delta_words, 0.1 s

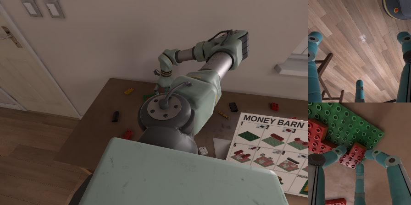R 65 549 578, 0 100 0, 99 0 17, 36, tips 0 -38 150, 17 10 148, -17 10 147. L -156 314 -667, 0 100 0, 21 0 98, 142, tips 0 82 147, 71 -41 147, -71 -41 147. Base. Head -78 47. Camera 1363, 0 73 68, 100 0 0

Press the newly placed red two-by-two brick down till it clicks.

R close 19t500514500i491495499m508495500 L right 0 B500500500
